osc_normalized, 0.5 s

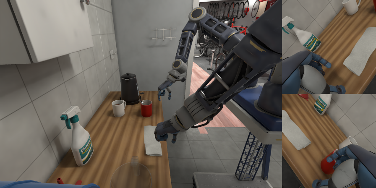R 597 -176 137, -5 15 -99, 98 21 -2, 32, tips 12 9 104, 13 69 106, 6 37 62, -8 34 55. L 620 180 136, -5 -15 -99, -98 21 1, 32, tips 12 -9 104, 13 -70 105, 6 -37 62, -8 -33 56. Camera 662 604 531, 9 -90 -42, -100 -8 -5

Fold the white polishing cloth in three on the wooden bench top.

done
